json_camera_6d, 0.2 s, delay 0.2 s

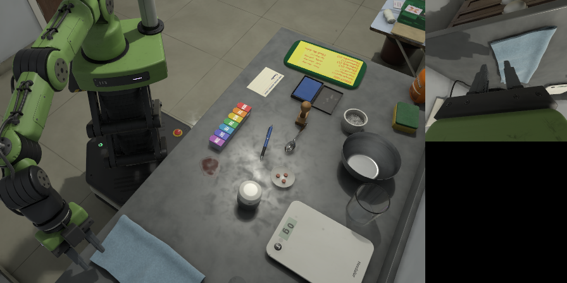R -272 252 725, 31 75 58, 59 -63 51, 35. Camera 1571, 0 -57 -82
{"arm": {"position": [-0.272, 0.252, 0.725], "rotation": [-0.747, -0.177, 0.640, 0.585, -0.632, 0.509], "gripper": 0.035}}

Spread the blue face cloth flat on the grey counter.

{"arm": {"position": [-0.273, 0.269, 0.746], "rotation": [-0.748, -0.178, 0.640, 0.585, -0.632, 0.508], "gripper": 0.035}}
